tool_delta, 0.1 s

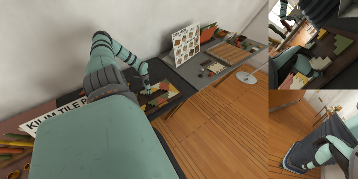R 307 570 -191, 0 100 0, -98 0 -20, 65, tips 13 1 105, 18 78 105, 3 78 105. L 62 601 388, -3 100 -1, -49 -1 87, 48, tips 13 -9 105, 17 -69 105, 3 -69 106. Base. Head 66 54. Camera 635, -4 82 57, 100 5 0

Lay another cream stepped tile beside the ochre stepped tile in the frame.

R500500500500500500499t500500500i500500500m500500500 L500501500500500500501t500501500i500499500m500499500 B500500500
